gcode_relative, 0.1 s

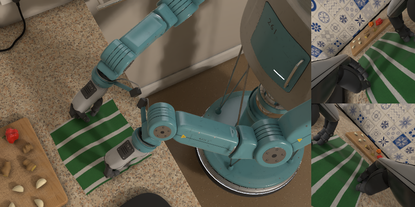R 652 -104 916, 1 0 -100, 100 7 1, 8, tips 15 35 125, 22 57 127, 3 60 126. L 641 66 915, 2 0 -100, -100 -7 -2, 10, tips 15 -35 124, 22 -59 126, 4 -61 125. Camera 788 434 2094, -24 -37 -90, -88 47 4

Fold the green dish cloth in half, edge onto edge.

T1 G91 G1 X0.0 Y0.1 Z0.9 A0.0 B0.0 C0.0 S42.2
T1 M100 (thumb) -0.3 -6.8 -1.0
T1 M100 (index) -0.5 3.1 0.6
T1 M100 (middle) -0.2 2.3 -1.6
T2 G91 G1 X0.0 Y0.0 Z0.0 A0.0 B0.0 C0.0 S43.5
T2 M100 (thumb) -0.2 3.6 -1.0
T2 M100 (index) -0.6 -7.1 -1.9
